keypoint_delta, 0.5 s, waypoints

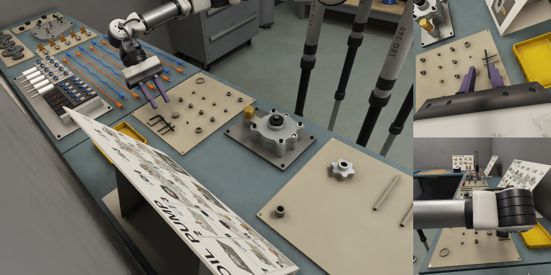R -195 462 621, 42 71 -57, -81 0 -59, 30. Base. Camera 527, -9 71 70, 99 13 0

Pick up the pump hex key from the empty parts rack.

R504547483484502489500501504
